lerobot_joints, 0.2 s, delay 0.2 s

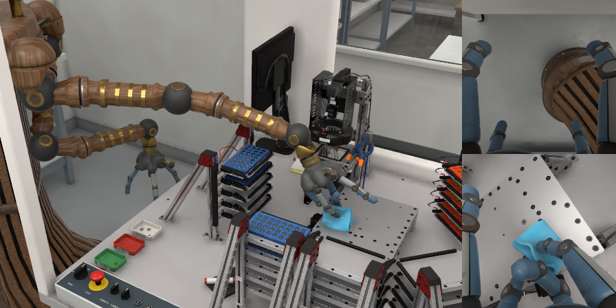R joints 4 87 103 35 76 46 -3, 975 -658 929, 38 -41 -83, -72 43 -54, 81, tips 0 -127 172, 5 0 176, 0 -26 114, -17 0 180. L joints -101 57 113 117 -50 -88 66, 440 13 687, 0 0 -100, 0 -100 0, 195, tips 0 110 179, 110 0 179, 0 -110 179, -110 0 179. Torso joints 295. Camera 320 -1954 1950, 20 85 -49, 97 -23 -1
{"right_j1.pos": 4.4, "right_j2.pos": 86.5, "right_j3.pos": 102.8, "right_j4.pos": 35.3, "right_j5.pos": 75.6, "right_j6.pos": 46.2, "right_j7.pos": -3.0, "right_grip.pos": 42, "right_thumb_x.pos": 0.0, "right_thumb_y.pos": -126.7, "right_thumb_z.pos": 172.2, "right_index_x.pos": 4.8, "right_index_y.pos": 0.1, "right_index_z.pos": 176.0, "right_middle_x.pos": 0.1, "right_middle_y.pos": -25.8, "right_middle_z.pos": 113.5, "right_ring_x.pos": -16.5, "right_ring_y.pos": -0.3, "right_ring_z.pos": 180.4, "left_j1.pos": -101.0, "left_j2.pos": 56.7, "left_j3.pos": 113.0, "left_j4.pos": 117.3, "left_j5.pos": -50.2, "left_j6.pos": -87.7, "left_j7.pos": 65.9, "left_grip.pos": 100, "left_thumb_x.pos": 0.0, "left_thumb_y.pos": 109.7, "left_thumb_z.pos": 178.9, "left_index_x.pos": 109.8, "left_index_y.pos": 0.0, "left_index_z.pos": 178.8, "left_middle_x.pos": 0.0, "left_middle_y.pos": -109.8, "left_middle_z.pos": 178.8, "left_ring_x.pos": -109.8, "left_ring_y.pos": 0.0, "left_ring_z.pos": 178.8, "t1.pos": 295.1}

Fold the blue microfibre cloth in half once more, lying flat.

{"right_j1.pos": 4.5, "right_j2.pos": 85.5, "right_j3.pos": 101.4, "right_j4.pos": 33.4, "right_j5.pos": 74.2, "right_j6.pos": 46.5, "right_j7.pos": -0.7, "right_grip.pos": 41, "right_thumb_x.pos": 0.0, "right_thumb_y.pos": -126.4, "right_thumb_z.pos": 172.4, "right_index_x.pos": -8.4, "right_index_y.pos": -0.3, "right_index_z.pos": 166.9, "right_middle_x.pos": 0.1, "right_middle_y.pos": -25.7, "right_middle_z.pos": 113.5, "right_ring_x.pos": -3.3, "right_ring_y.pos": -0.3, "right_ring_z.pos": 173.7, "left_j1.pos": -101.0, "left_j2.pos": 56.7, "left_j3.pos": 113.0, "left_j4.pos": 117.3, "left_j5.pos": -50.2, "left_j6.pos": -87.7, "left_j7.pos": 66.0, "left_grip.pos": 100, "left_thumb_x.pos": 0.0, "left_thumb_y.pos": 109.7, "left_thumb_z.pos": 178.9, "left_index_x.pos": 109.8, "left_index_y.pos": 0.0, "left_index_z.pos": 178.8, "left_middle_x.pos": 0.0, "left_middle_y.pos": -109.8, "left_middle_z.pos": 178.8, "left_ring_x.pos": -109.8, "left_ring_y.pos": 0.0, "left_ring_z.pos": 178.8, "t1.pos": 295.1}
